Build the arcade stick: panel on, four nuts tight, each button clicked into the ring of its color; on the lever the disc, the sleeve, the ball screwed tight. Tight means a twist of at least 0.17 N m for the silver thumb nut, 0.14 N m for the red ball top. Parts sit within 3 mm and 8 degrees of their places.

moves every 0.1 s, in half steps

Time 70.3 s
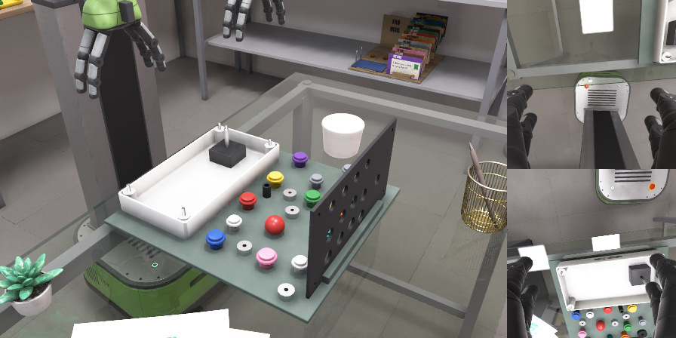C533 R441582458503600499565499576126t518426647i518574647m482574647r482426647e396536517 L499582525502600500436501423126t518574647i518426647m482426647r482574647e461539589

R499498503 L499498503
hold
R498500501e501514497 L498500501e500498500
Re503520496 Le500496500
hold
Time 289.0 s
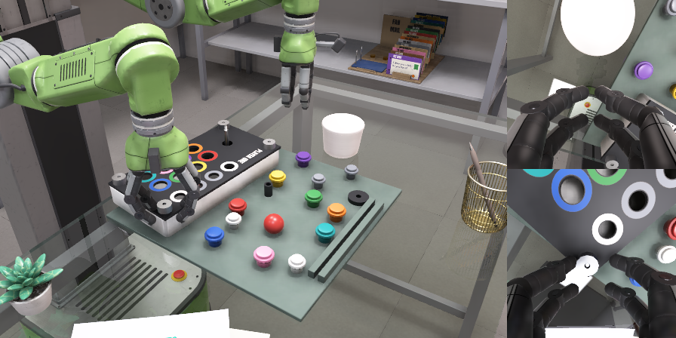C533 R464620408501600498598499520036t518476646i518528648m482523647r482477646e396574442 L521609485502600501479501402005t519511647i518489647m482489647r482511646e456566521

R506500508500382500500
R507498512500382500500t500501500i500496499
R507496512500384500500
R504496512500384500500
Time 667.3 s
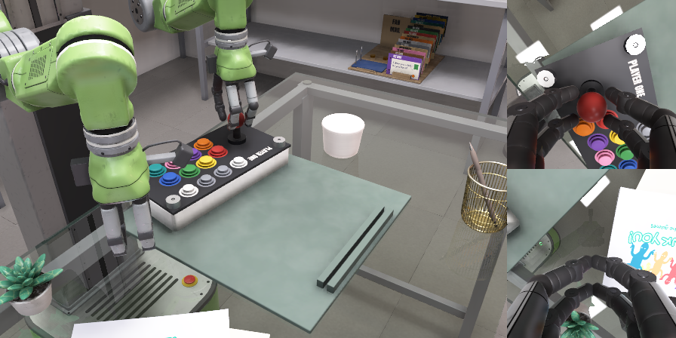C533 R459608374498600498523498403000t518495647i518506647m482506646r482496646e406565429 L489610468501600501551501414028t518522646i518478646m482478646r482522646e444570527

L500500500500384500500e502496499
L500500500500384500500e501498497
L498500501500384500500e502500499
L498498501500384500500e502500499
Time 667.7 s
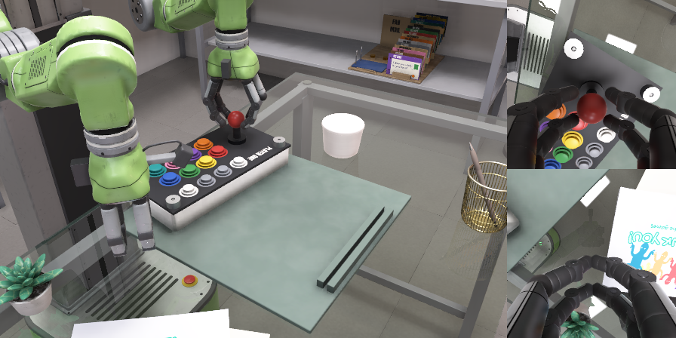C533 R459608374498600498523498403000t518495647i518506647m482506646r482496646e406565429 L490611468500600502599500485028t518522646i518478646m482478646r482522646e444570527

L499500503500384500500e500500500
L499500503500384500500e500500500
L498500501500384500500e500500500
L500500500500382500500e502500499
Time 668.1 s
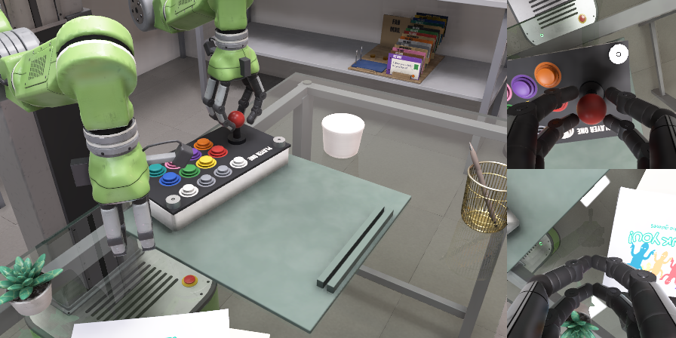C533 R459608374498600498523498403000t518495647i518506647m482506646r482496646e406565429 L490611469499600501574500567028t518522646i518478646m482478646r482522646e444570527

L500500500498382501500e502502499
L499498503498384501500e500502500
L499498503500384500500e500500500
L499498503500384500500e500500500
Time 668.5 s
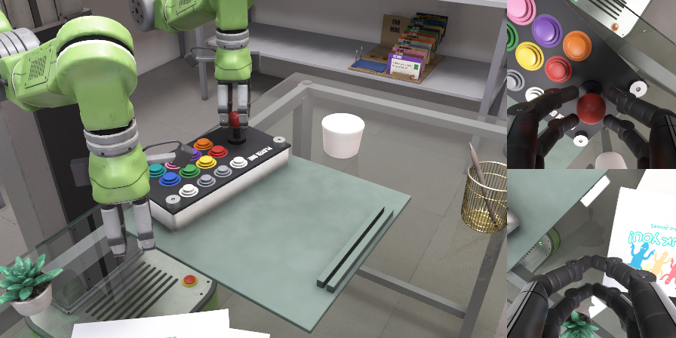C533 R459608374498600498523498403000t518495647i518506647m482506646r482496646e406565429 L489611469498600499494501600028t518522646i518478646m482478646r482522646e444570527

L498498501500384500500e500500500
L498500501500384500500e500500500
L498500501500384500500
L496500502500384500500e501514497
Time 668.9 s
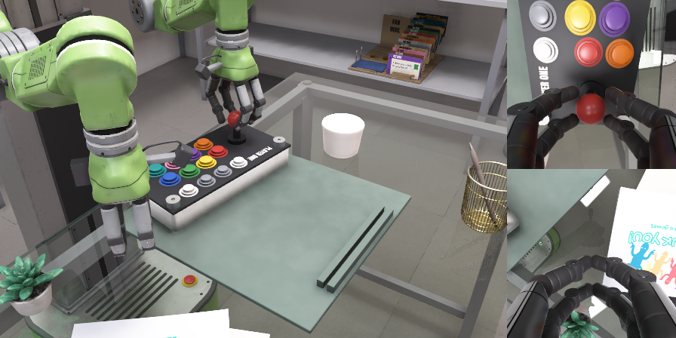C533 R459608374498600498523498403000t518495647i518506647m482506646r482496646e406565429 L489611469499600498419500559028t518522646i518478646m482478646r482522646e445571526

L498498501499392498500t500498500i500502500m500502500r500498500
L499498503500434500500t500496500i500504500m500504500r500496500
L499498503500478500500i500504500
L498500501500496500500t500496500i500504500m500504500r500496500
